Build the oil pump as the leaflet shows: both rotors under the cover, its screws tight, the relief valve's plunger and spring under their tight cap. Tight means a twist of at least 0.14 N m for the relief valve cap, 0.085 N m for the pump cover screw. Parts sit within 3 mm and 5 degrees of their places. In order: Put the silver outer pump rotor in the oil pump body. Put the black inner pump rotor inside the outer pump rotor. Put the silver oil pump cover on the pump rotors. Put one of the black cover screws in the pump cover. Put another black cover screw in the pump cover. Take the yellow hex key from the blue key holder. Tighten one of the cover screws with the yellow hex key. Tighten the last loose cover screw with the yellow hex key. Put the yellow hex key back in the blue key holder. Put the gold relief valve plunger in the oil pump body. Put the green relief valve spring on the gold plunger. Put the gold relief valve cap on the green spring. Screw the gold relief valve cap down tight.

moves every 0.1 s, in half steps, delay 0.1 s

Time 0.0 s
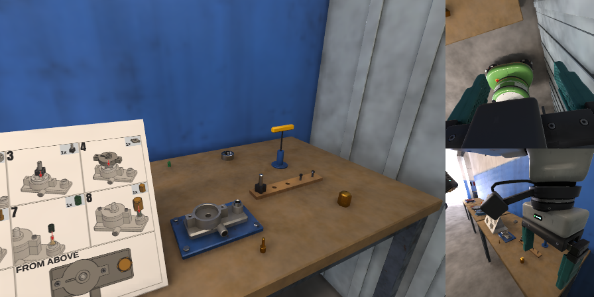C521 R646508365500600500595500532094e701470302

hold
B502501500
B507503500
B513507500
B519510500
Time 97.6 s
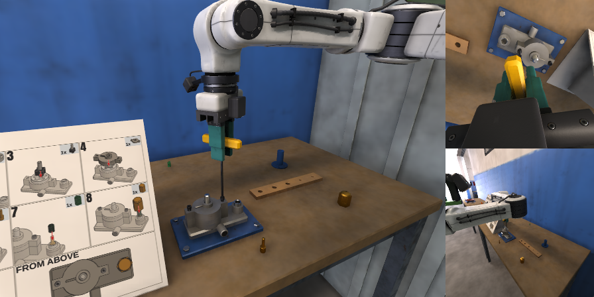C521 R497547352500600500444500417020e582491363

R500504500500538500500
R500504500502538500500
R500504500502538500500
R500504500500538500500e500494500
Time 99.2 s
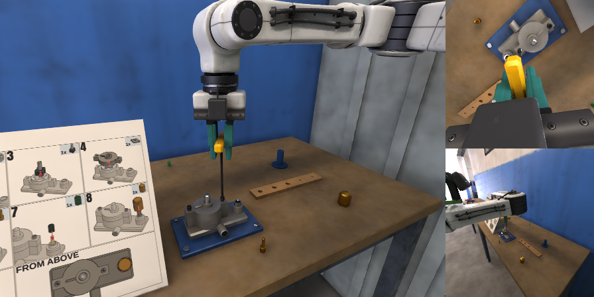C521 R496547352500600499401500514020e582487362

R500502500500538498500
R500502500500538498500
R500502500500536500500
R500502500500536500500e500492500
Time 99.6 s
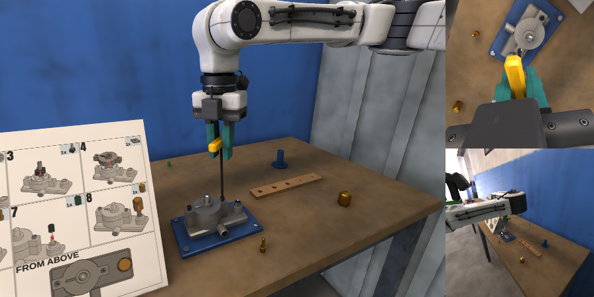C521 R496547352500600500409500541020e582487362

R500502500500538500500
R500502500500538500500
R500502500500538500500
R500502500500536500500
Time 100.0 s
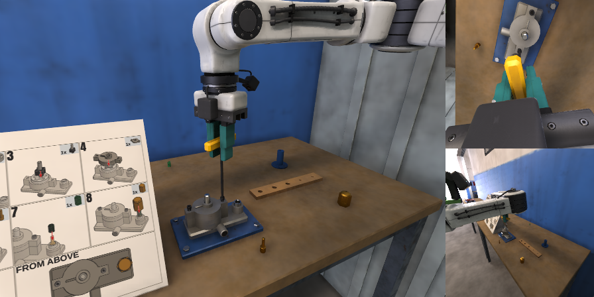C521 R496547352500600500423500564020e582485362

R500502500500530500500e498492498
R500502500500522500500
R500502500500512500500
hold
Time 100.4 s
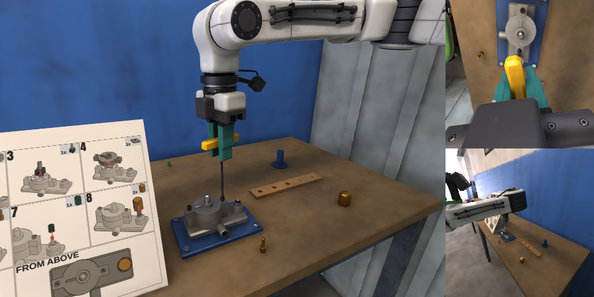C521 R496547352500600500437500578020e582484362

hold
R500502500500518500500
R500502500500542500500
R500502500500566500500e498490498
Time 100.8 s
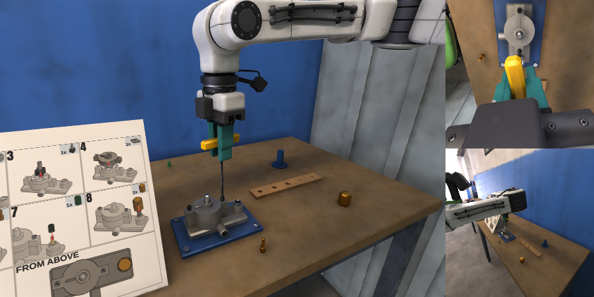C521 R496547352500600500446500584020e582484362

R500502500500584500500
R500502502500592500500e498486498
R500502502500594500500
R500502502500596500500e498484496
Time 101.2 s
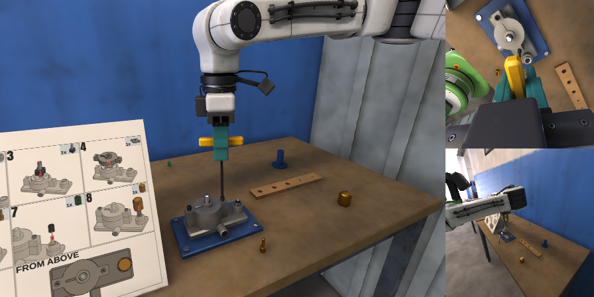C521 R496547352500600500504500600020e581482362

R500502502500596500500
R500502502500594500500e498482496
R502502500500594500500
R502502500500594500500
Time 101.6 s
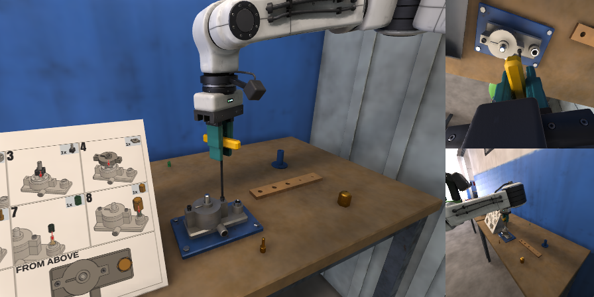C521 R496547352500600499567500574020e581478361

R502502500500594500500e498482496
R502502500500594498500
R502502500500594498500e497478494
R502502500500596500500
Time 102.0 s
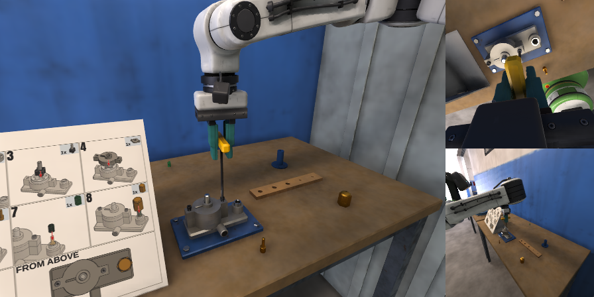C521 R497547352500600500599500514020e581474360

R502502500500596500500
R502502500500594498500e497478494
R502502500500590498500
R502502500500576500500
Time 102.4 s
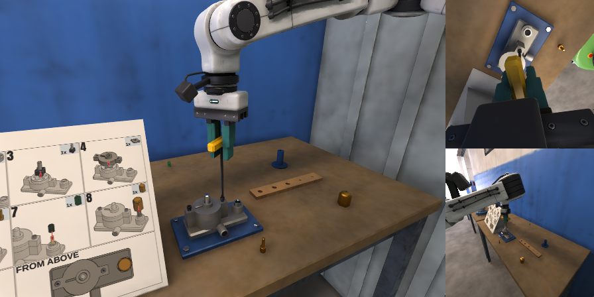C521 R497547352500600499585499447020e581470359

R502502500500554500500e497484494
R502502500502530498500
hold
hold
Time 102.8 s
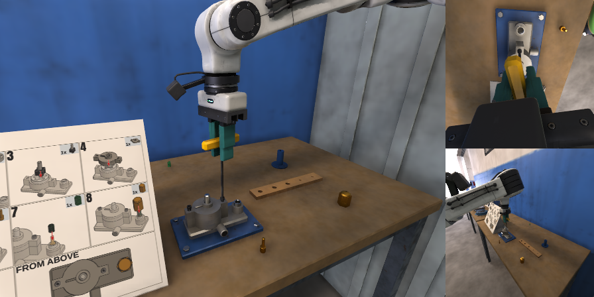C521 R497547352500600500562500421020e580467357

hold
R500496500
R500494500
R500492500
R502494500500496500500
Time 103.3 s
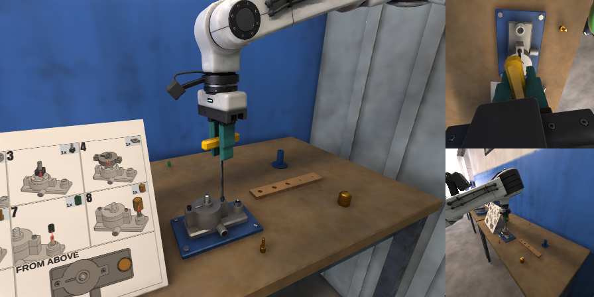C521 R497547352500600500562500421020e580466357

R500498500500476500500
R500500500500452500500
R498500502500424500500
R498498502498402500500e503522508
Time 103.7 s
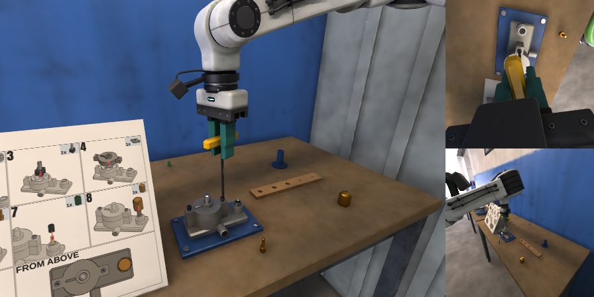C521 R497547352500600500575500433020e580468358

R498500500498392500500
R498500500500390500500e503522506
R500500500500390502500
R500498500500390500500e503520506
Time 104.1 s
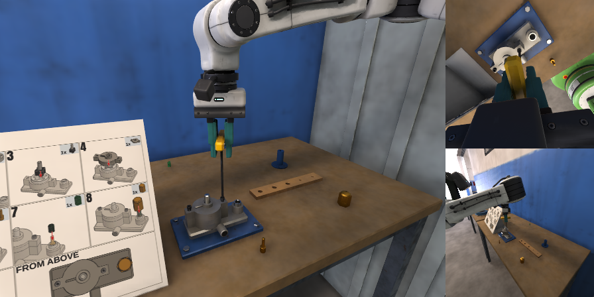C521 R497547353501600500600499503020e581473360

R498500500500390500500
R496500498500388500500e500520504
R498500498500388500500
R500498498500390500500e502516504
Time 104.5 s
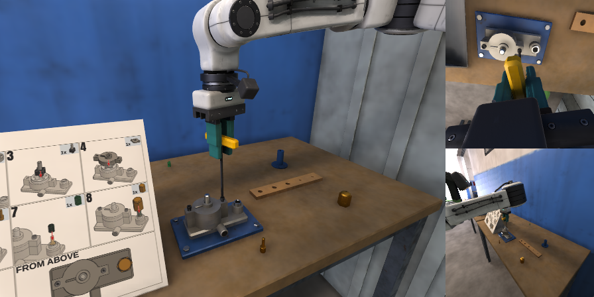C521 R496547353500600500566500575020e581478361

R500500498500390500500
R500500498500390500500e500516504
R500500498500388500500
R500500498500388500500e500516502
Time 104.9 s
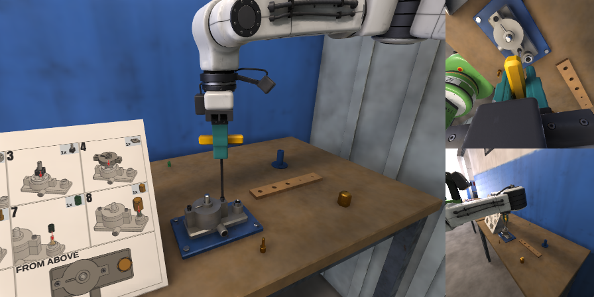C521 R496546352500600500491500600020e581482362

R500500498500390500500
R500498498500390500500e502514502
R502498500500388500500
R502500500500388500500e502512502
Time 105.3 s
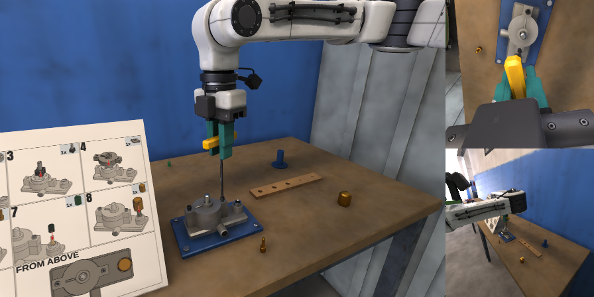C521 R496546352500600500421500561020e581486362

R502500498500390500500
R502500498500390500500e502510500
R502500500498390500500
R502498502498388500500e502516502
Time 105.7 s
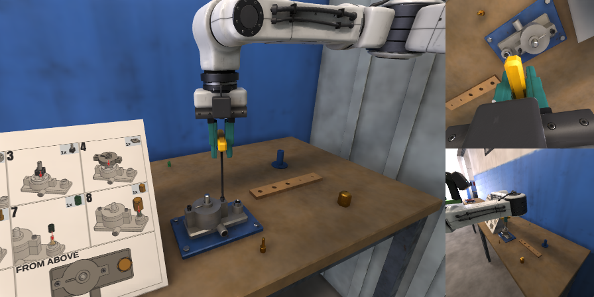C521 R497547351500600500401500484020e582489363

R500498502500388502500e502510502
R500502500500394502500
R502502500500412500500
R500498500500436500500
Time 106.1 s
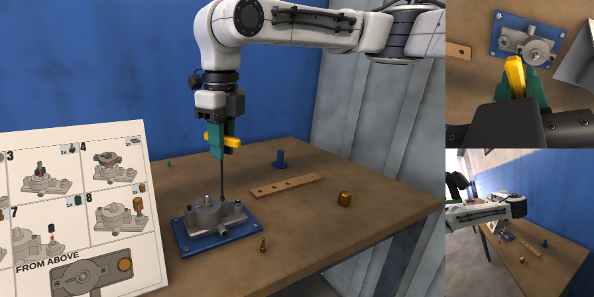C521 R497547352500600500444500417020e582492363

R500498500500466500500
R500500500500488500500
hold
hold
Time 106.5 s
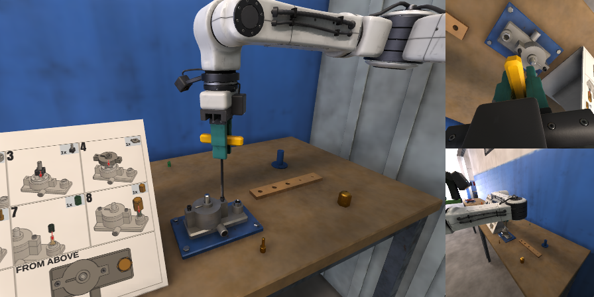C521 R497546352500600500471500404020e582493363

R500502500500500500500e500496500
R500506500
R500506500
R500506500
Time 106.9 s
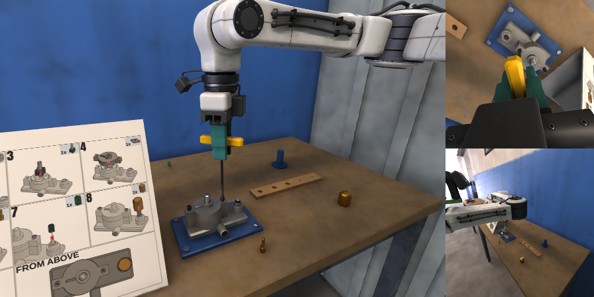C521 R497547352500600499471500404020e582493363

hold
R500502500500504500500
R500502500500520500500
R500502498500544500500e500494498
R500504498500572500500
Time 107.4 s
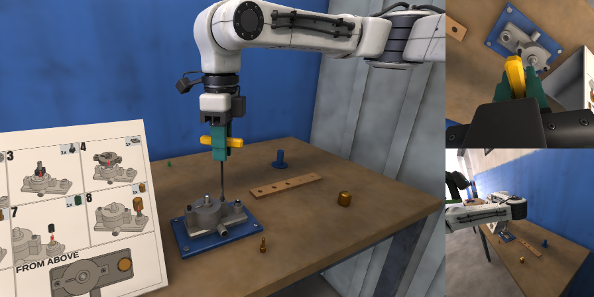C521 R497547352500600499466500406020e582493363

R500504498500592500500
R500504500500602500500e500488500
R498504500500604498500
R498504500500604498500
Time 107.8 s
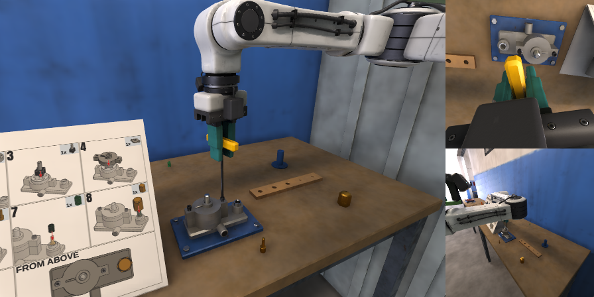C521 R497548352500600499418499443020e582491363

R498504498500602498500e498488498
R500504498500604500500
R500504500500604500500
R500502500500604500500e498488500
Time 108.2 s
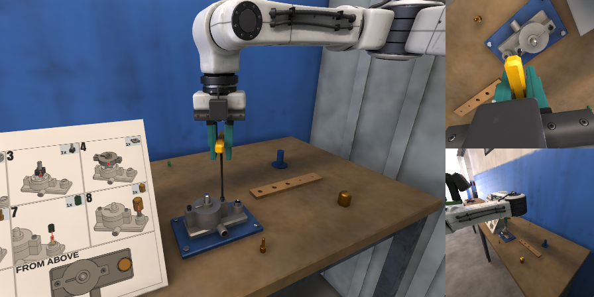C521 R496548352500600500401500516020e582489363

R498502500500604498500
R498502500500602498500e496486498
R500502500500602500500
R500502502500604500500e502486498
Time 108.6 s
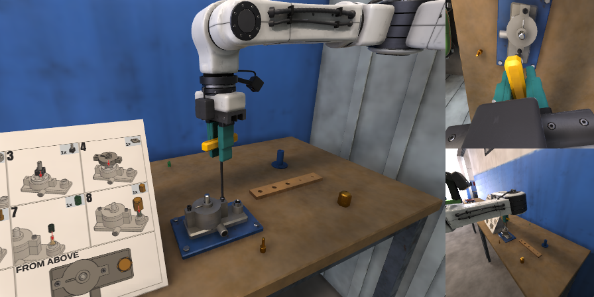C521 R496548352501600500439501580020e581486362

R500502502500604500500
R500502502500602500500e500484498
R502502502500602500500
R502502502500604500500e500484498
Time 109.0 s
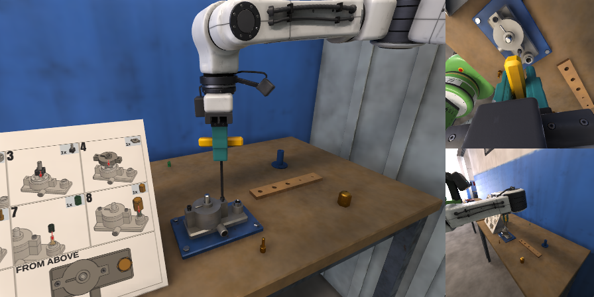C521 R496548352500600500511500599020e581483362

R502502502500604500500
R500502500500602498500e498482496
R500502500500602498500
R502502500502604500500
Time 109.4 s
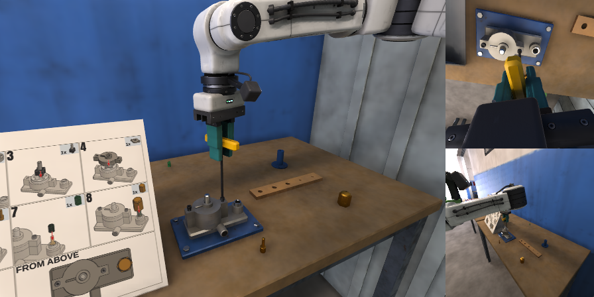C521 R496548353500600499576500564020e581480361

R502502500500604500500e502480496
R502502500500604500500
R502502500500602498500e497478494
R502502500500602500500
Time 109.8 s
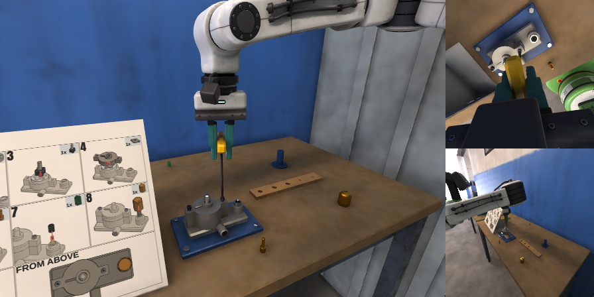C521 R497548353500600499600500494020e581476360

R502502498500600500500e499478494
R502502498500582500500
R502502500500560498500
R500502500500532498500
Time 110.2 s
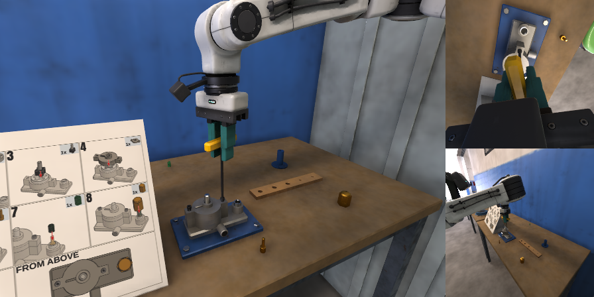C521 R497548352500600500573500431020e581472359

hold
hold
R502502500500500500500
hold
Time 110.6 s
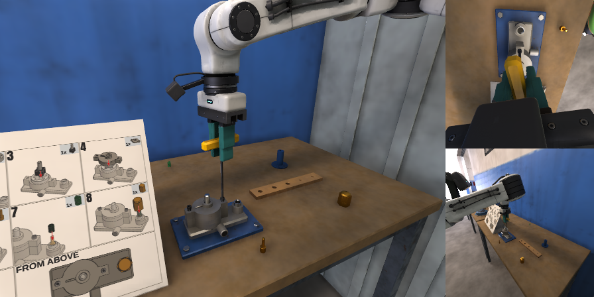C521 R497548352500600499562499421020e580471359

hold
R500498500
R502494500
R502492500
R500492500500496500500
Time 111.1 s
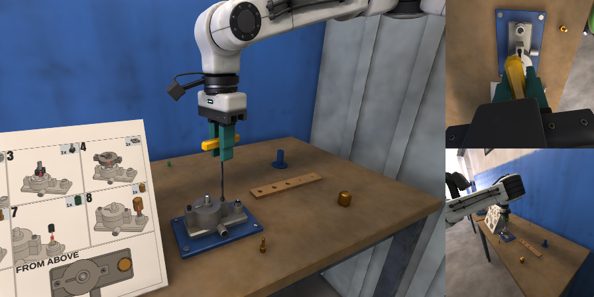C521 R497548352500600499562499421020e581471359

R500496500500476500500
R500498500500452500500e500506502
R500500500500424500500
R498500500500402500500e500520504
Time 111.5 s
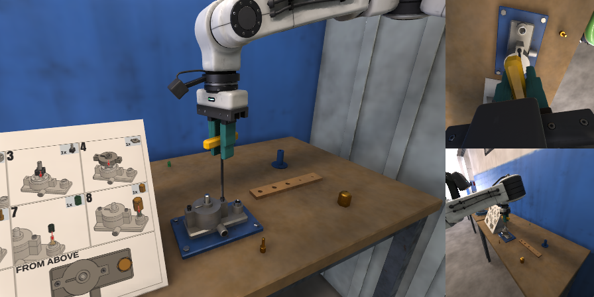C521 R497547352500600499575499433020e581472359

R498500502500392500500
R498498500500390500500e499520506
R498498500500390500500
R498500500500390500500e499520506
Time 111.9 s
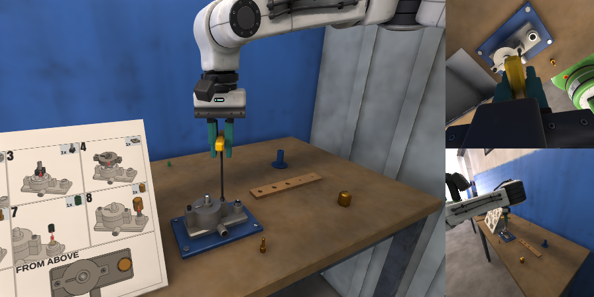C521 R497547353500600499600500503020e581476360

R498500500500390500500
R500500498500388500500e502518504
R500500498500388500500
R500498498500390500500e500516502
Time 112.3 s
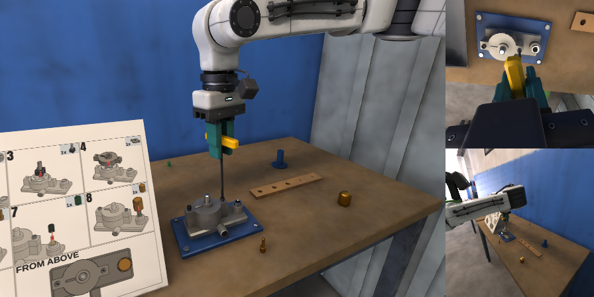C521 R496547352500600500566500575020e581481361

R498500498498390500500
R500500498500388500500e500514502
R500500498500388500500
R500500498500390500500e502514502
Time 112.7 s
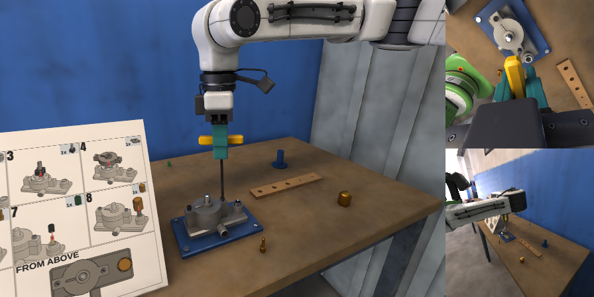C521 R496547352500600500490500600020e581484362

R500500500500390500500
R500498500500390502500e502512502
R500500498500388500500
R502500498500388500500e502514502
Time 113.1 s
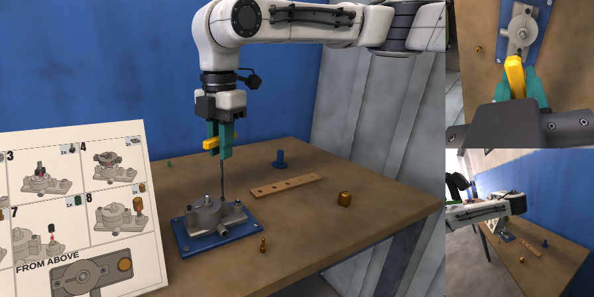C521 R496547352500600500421500561020e582488363

R502500498500390500500
R502498500500390500500e504510500
R502500500500388500500
R502498500498388500500e502508500
